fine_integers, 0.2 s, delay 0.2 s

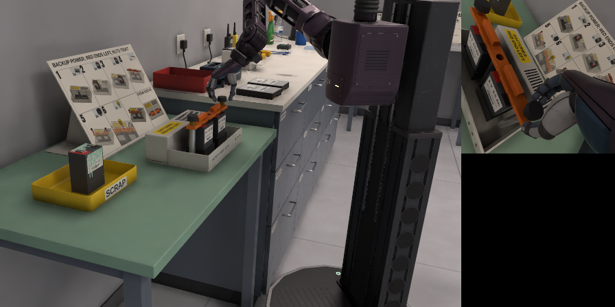R 412 -155 146, -1 0 -100, 100 -1 -1, 36, tips 13 15 104, 19 63 105, 5 63 105, -9 34 54, -18 33 49. Base. Camera 677 1200 484, -20 -91 -35, -98 20 4
41167,-15519,14617,-22303,-22056,136,3569,1250,1473,10436,1944,6265,10518,472,6340,10511,-871,3376,5396,-1785,3304,4858,0,0,0

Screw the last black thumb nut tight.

41160,-15563,14576,-13283,-28455,135,3494,1225,1512,10437,1942,6252,10518,460,6348,10507,-857,3365,5541,-1785,3304,4958,-12,-13,0
